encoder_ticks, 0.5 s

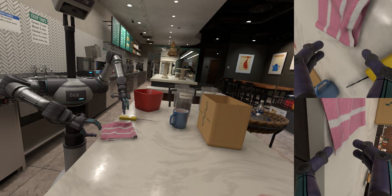R joints 105 22 57 71 -9 -22 -68, 489 1 903, 40 77 -50, 23 44 87, 26, tips 0 -19 96, 8 18 97, -8 18 97. L joints 158 11 2 116 52 -5 -74, 411 175 945, 64 -19 -75, -72 21 -67, 49, tips 0 31 96, 8 -30 97, -8 -30 97. Torso joints 228. Camera 1007 -164 1176, -76 61 -22, 61 79 8
3240,2297,2702,2860,1951,1801,1277,26,0,-19,96,8,18,97,-8,18,97,3846,2172,2072,3366,2644,1995,1211,49,0,31,96,8,-30,97,-8,-30,97,228

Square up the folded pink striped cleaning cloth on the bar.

3349,2147,2529,2807,1985,1819,1482,25,0,-19,96,8,18,97,-8,18,97,3846,2171,2072,3366,2644,1995,1211,50,0,31,96,8,-30,97,-8,-30,97,228
